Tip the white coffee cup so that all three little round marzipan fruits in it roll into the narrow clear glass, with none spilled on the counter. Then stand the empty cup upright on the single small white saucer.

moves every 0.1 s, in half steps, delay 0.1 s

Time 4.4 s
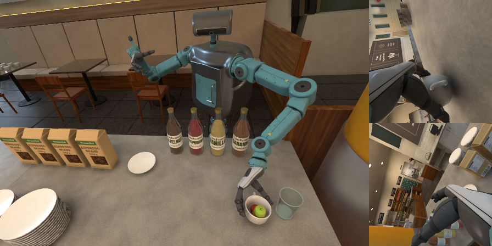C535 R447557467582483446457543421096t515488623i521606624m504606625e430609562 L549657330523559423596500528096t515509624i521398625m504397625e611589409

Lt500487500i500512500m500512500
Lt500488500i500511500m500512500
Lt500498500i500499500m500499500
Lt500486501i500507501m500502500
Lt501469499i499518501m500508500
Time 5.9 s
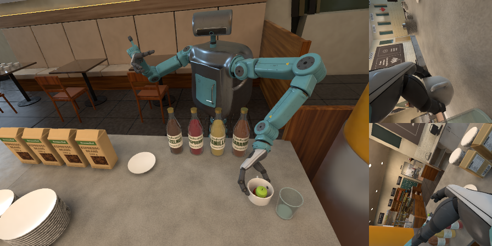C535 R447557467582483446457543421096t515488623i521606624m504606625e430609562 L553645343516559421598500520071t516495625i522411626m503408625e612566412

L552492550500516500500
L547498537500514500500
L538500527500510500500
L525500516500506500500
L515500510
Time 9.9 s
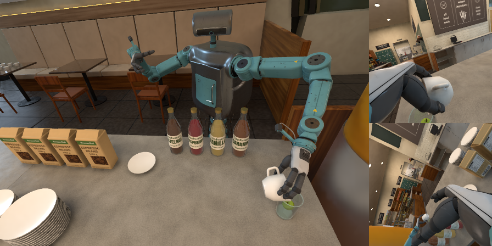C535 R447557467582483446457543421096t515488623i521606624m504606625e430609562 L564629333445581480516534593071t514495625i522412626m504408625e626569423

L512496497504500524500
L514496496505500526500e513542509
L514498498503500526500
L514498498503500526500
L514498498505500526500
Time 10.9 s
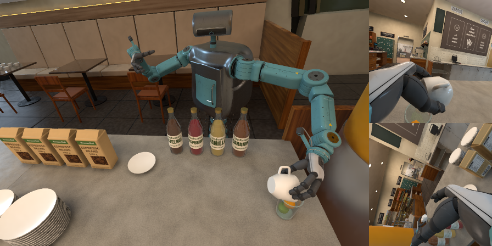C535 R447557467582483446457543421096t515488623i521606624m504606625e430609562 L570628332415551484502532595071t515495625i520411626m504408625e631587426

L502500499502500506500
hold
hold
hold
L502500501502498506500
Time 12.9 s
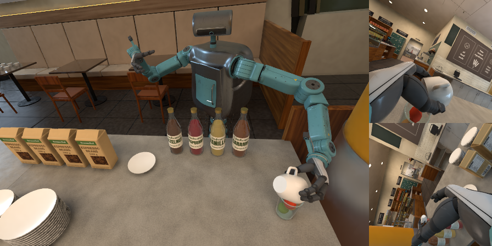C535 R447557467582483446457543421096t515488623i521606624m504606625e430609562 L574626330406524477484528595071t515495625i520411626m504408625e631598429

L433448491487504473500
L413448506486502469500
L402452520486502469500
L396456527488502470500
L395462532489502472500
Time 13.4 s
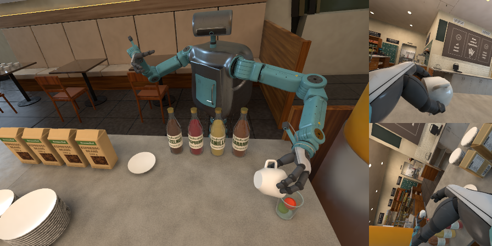C535 R447557467582483446457543421096t515488623i521606624m504606625e430609562 L554615331414545476495540591071t515495625i520411626m504408625e629592425

L396466538490502476500
L397470541492502477500e474494472
L396472544492502477500e466480464
L396476546492502477500e458478459
L397478550492502477500
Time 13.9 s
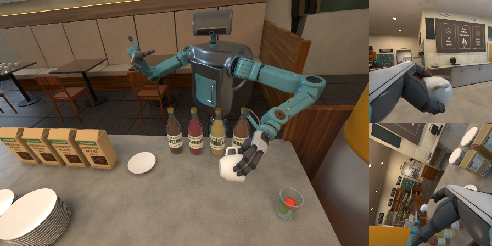C535 R447557467582483446457543421096t515488623i521606624m504606625e430609562 L526607341426561472507547588071t515495625i520412626m504408625e624590419

L398480552494502477500
L398482554494502477500
L399486556494502477500
L401488557492502477500
L402492559492504477500
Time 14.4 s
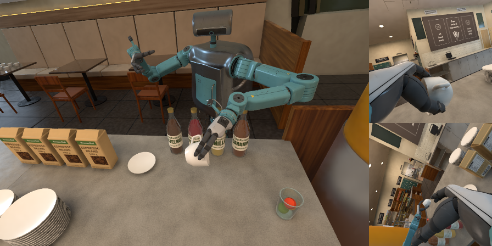C535 R447557467582483446457543421096t515488623i521606624m504606625e430609562 L500604355440574469518550585070t515495625i520412626m504408625e607581407

L402492561491504475500e395452472
L403494563493504473500
L403494563490506471500
L404500567490508471500
L404502569490508470500e374458510
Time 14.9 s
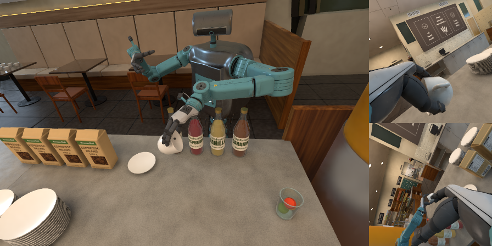C535 R447557467582483446457543421096t515488623i521606624m504606625e430609562 L474603370458584465534550580070t516495625i520412626m504408625e579570399

L406504568489508468500t501460493i499524498e374458523
L411506569488510468500e379462534
L416512567487510466500
L422510564487510466500
L429514560487512466500
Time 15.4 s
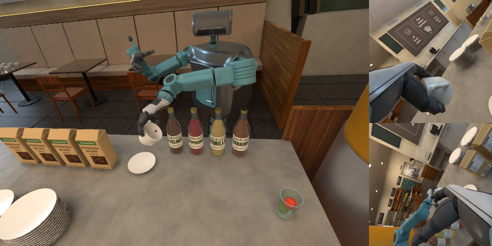C535 R447557467582483446457543421096t515488623i521606624m504606625e430609562 L449606389485589458557543570070t515495625i520412626m504408625e541560408

L436514554485512467500e411490556
L442516548485512467500
L449518542485512467500
L454522539485512467500
L461524533485514467500
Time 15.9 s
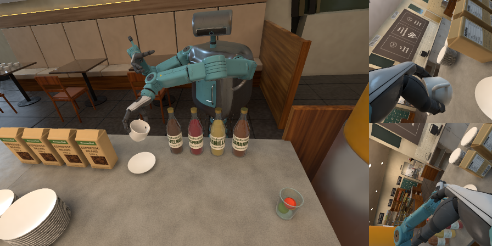C535 R447557467582483446457543421096t515488623i521606624m504606625e430609562 L436610400505585448574532560070t515495625i521412626m504408625e523559420

L466524529485514467500
L471526524485512467500
L476528519483512467500
L481532513483512467500
L482540511483512467500e466554538
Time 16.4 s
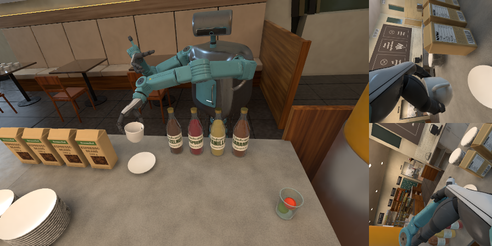C535 R447557467582483446457543421096t515488623i521606624m504606625e430609562 L429617406524573435587513547070t515495625i521412626m504408625e510566433

L479564508485512473500e471580532
L478590504489512480500e475596531
L486602495493508489500e488598524
L499604488497504495500e500594515
L508590483498502499500e506578507
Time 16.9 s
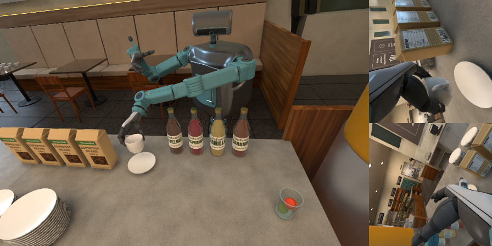C535 R447558467582483446457543421096t515488623i521606624m504606625e430609562 L425640406531560427592500539070t515495625i521412626m504408625e503591443

L509572487e509560504
L506546492e507538504
L503528497e503524505
L500512500e501510504
hold
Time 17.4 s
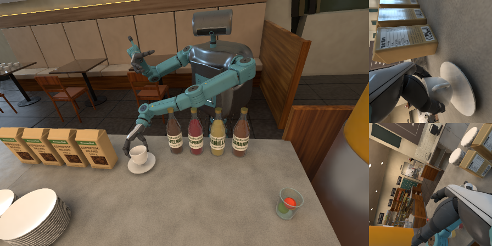C535 R447557467582483446457543421096t515488623i521606624m504606625e430609562 L427652404531560426592500538070t515495625i521412626m504408625e504600444

hold
L500498500
hold
L498500499509496504500
L495502497519490508500
L495502497521488509500
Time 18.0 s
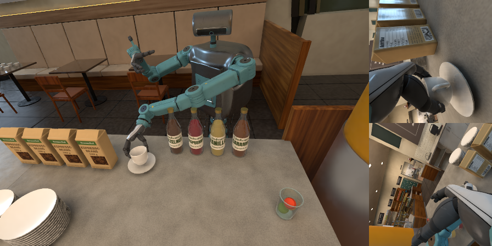C535 R447557467582483446457543421096t515488623i521606624m504606625e430609562 L426652404531564429592500540070t515495625i521412626m504408625e504600445

L498502499519490508500
L498502499512496505500
L500500500
hold
hold
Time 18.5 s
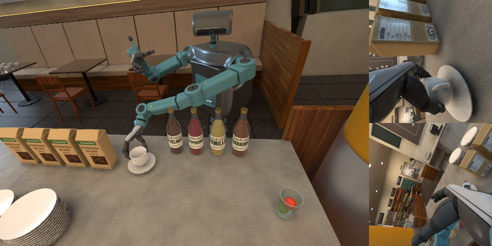C535 R447558467582483446457543421096t515488623i521606624m504606625e430609562 L426653404531573439589499545070t515495625i521412626m504408625e503600445

L500500500
L500504500500498500500
L500508500
L498508501
L498508501
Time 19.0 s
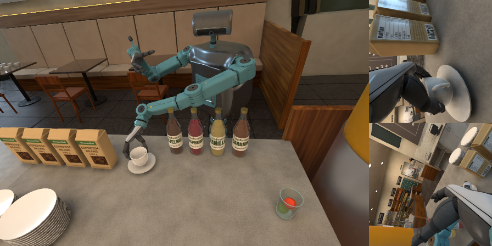C535 R447558467582483446457543421096t515488623i521606624m504606625e430609562 L426654403532573439589499546070t515495625i521412626m504408625e503600447

L501508502
L500508500
L500498500
hold
hold
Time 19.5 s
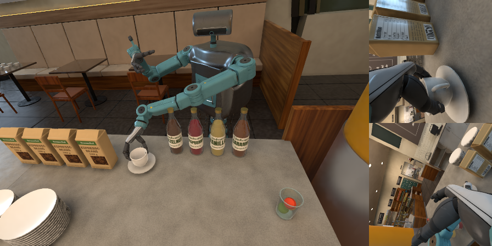C535 R447557467582483446457543421096t515488623i521606624m504606625e430609562 L426655404532572439589500546070t514495625i520412626m504408625e502601448

hold
hold
hold
L502502499t501473497i500516499m501511499
Lt500494500i500504500m500503500
Lt500501500i500499500m500499500
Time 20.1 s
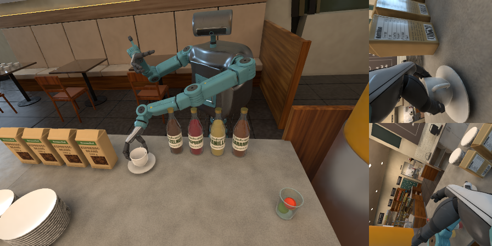C535 R447557467582483446457543421096t515488623i521606624m504606625e430609562 L426655404532573439589500546071t515495625i521412626m504408625e503601447

L500500500t500501500i499499500m500499500
L500498500t500501500i500498500m500498500
L500496500t500501500i500498500m500498500
L499492502t500507500i500492500m500493500
L498484507t500512499i500488499m500489500
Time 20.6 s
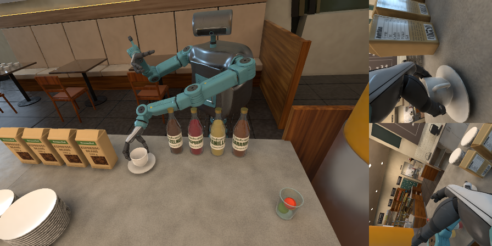C535 R447557467582483446457543421096t515488623i521606624m504606625e430609562 L426655404532573439589499546078t515499625i521408626m504405625e503601447

L493468514t500512499i500489499
L492454519i500493499
L491438527
L490424534
L491420537
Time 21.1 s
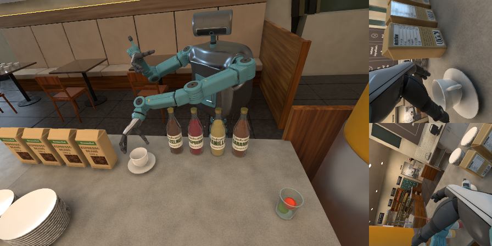C535 R447557467582483446457543421096t515488623i521606624m504606625e430609562 L424643409532573439589500546096t515512623i521396625m504394625e502596446

L493424537
L497442530
L499464519
L500482508
hold
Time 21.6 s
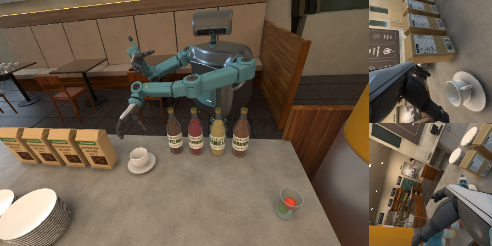C535 R447557467582483446457543421096t515488623i521606624m504606625e430609562 L423628416532573439589500546096t515512623i521396625m504394625e501587446

L500500500
hold
hold
hold
hold
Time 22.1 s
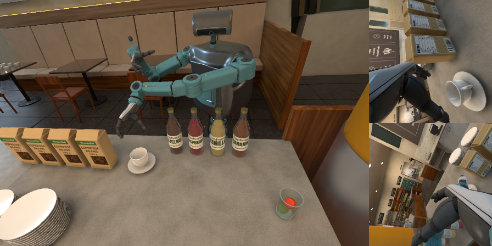C535 R447557467582483446457543421096t515488623i521606624m504606625e430609562 L423628416532573439589499546096t515512623i521396625m504394625e501587446

hold
hold
hold
